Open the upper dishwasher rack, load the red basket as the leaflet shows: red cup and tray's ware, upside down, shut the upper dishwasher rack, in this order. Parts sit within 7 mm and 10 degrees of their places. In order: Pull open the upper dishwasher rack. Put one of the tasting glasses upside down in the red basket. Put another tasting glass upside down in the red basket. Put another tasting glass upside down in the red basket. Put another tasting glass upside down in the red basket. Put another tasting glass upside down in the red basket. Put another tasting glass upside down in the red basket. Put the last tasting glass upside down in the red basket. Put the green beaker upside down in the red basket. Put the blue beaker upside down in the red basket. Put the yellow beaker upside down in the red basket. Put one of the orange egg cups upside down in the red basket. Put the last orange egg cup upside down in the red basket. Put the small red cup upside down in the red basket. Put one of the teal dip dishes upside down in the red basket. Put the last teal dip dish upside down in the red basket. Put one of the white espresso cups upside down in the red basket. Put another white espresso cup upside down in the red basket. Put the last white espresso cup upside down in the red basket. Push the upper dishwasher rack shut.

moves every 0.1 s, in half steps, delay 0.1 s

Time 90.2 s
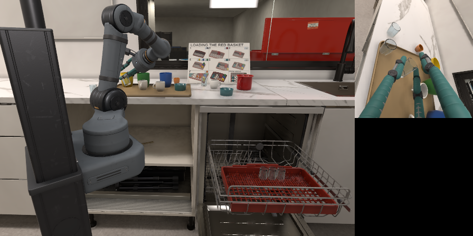C519 R429540533430551551453414522043e446480452

R500516508469492441500
R501520507470490443500
R504526507469488444500
R506534506466486444500
R507542504466488450500
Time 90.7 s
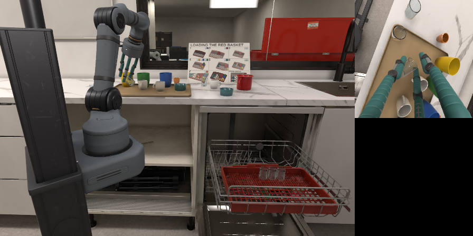C519 R429544535468591525414461533043e438482460

R504548502470488457500
R506548500477490467500
R504544499484494477500
R501536499
R501524499497498497500
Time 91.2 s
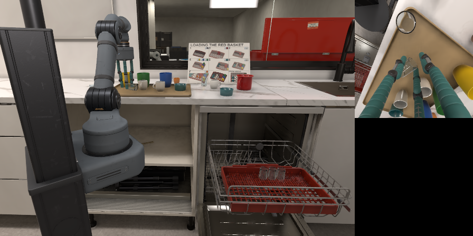C519 R430556536503600500404503529043e431491478

R501514499
R501508499500500500514
R500504500500500500512
hold
hold
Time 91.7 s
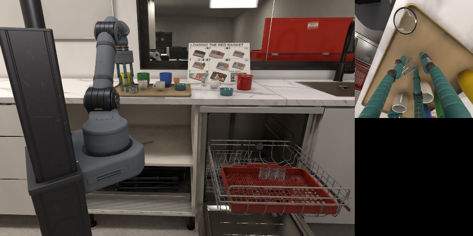C519 R430559536504600499404505528048e430491479

hold
hold
hold
R500496500
R501490499501500501500
R503480500503500506500e504498496
